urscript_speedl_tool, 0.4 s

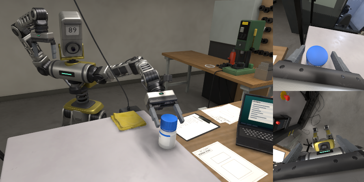R -490 244 1095, 0 100 0, -94 0 33, 110. L 125 365 625, 28 50 -82, -95 0 -32, 84. Camera 473, 1 37 93, 100 -2 0

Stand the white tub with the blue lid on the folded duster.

speedl(in_tool([0.000, 0.000, 0.000, 0.00, 0.00, 0.00]), a=5) # right
rq_move(0) # right
speedl(in_tool([-0.033, -0.003, 0.024, 0.00, 0.00, 0.00]), a=5) # left
rq_move(61) # left
